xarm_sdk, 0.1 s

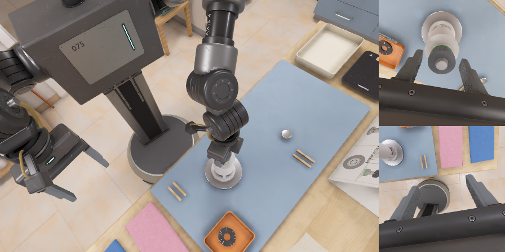R 486 -198 402, 25 7 -96, 26 -97 0, 80. L 562 108 212, 0 0 -100, -46 89 0, 64. Base. Camera 736 -43 840, -44 17 -88, 57 81 -12
right.set_servo_cartesian([485.8, -198.2, 401.9, -179.9, -15.2, 15.1])
right.set_gripper_position(618)
left.set_servo_cartesian([562.1, 107.8, 211.7, -180.0, -0.2, -152.4])
left.set_gripper_position(493)
base.move(0.0, 0.0, 0.0)

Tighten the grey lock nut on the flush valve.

left.set_servo_cartesian([562.3, 107.7, 212.0, -180.0, -0.2, -136.9])
base.move(-0.1, 0.0, 0.0)
